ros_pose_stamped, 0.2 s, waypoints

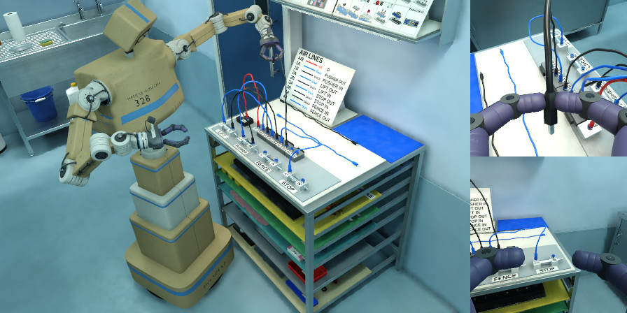R 483 -201 373, 64 76 -9, 77 -64 0, 40, tips 0 -29 130, 0 28 130. L 419 505 354, 61 -63 -48, -72 -70 0, 5, tips 0 13 130, 0 -9 131. Base. Camera 1410 -1093 1157, -52 63 -58, 81 57 -10
right_pose: {position: {x: 0.4834, y: -0.2015, z: 0.3729}, orientation: {x: -0.669, y: -0.313, z: -0.611, w: 0.284}}
right_gripper: {position: 0.0402}
right_thumb: {thumb_x: 0.0000, thumb_y: -0.0288, thumb_z: 0.1299}
right_index: {index_x: 0.0000, index_y: 0.0280, index_z: 0.1304}
left_pose: {position: {x: 0.4192, y: 0.5047, z: 0.3541}, orientation: {x: 0.793, y: -0.335, z: 0.469, w: 0.199}}
left_gripper: {position: 0.0055}
left_thumb: {thumb_x: 0.0000, thumb_y: 0.0126, thumb_z: 0.1303}
left_index: {index_x: 0.0000, index_y: -0.0095, index_z: 0.1308}
base: {forward: 0.0000, left: 0.0000, turn_left: 0.000}

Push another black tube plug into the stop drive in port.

right_pose: {position: {x: 0.4840, y: -0.2008, z: 0.3729}, orientation: {x: -0.669, y: -0.313, z: -0.611, w: 0.285}}
right_gripper: {position: 0.0403}
right_thumb: {thumb_x: 0.0000, thumb_y: -0.0291, thumb_z: 0.1299}
right_index: {index_x: 0.0000, index_y: 0.0281, index_z: 0.1303}
left_pose: {position: {x: 0.4301, y: 0.4886, z: 0.3590}, orientation: {x: 0.786, y: -0.318, z: 0.493, w: 0.196}}
left_gripper: {position: 0.0000}
left_thumb: {thumb_x: 0.0000, thumb_y: 0.0007, thumb_z: 0.1221}
left_index: {index_x: 0.0000, index_y: 0.0103, index_z: 0.1179}
base: {forward: 0.0001, left: 0.0000, turn_left: 0.000}
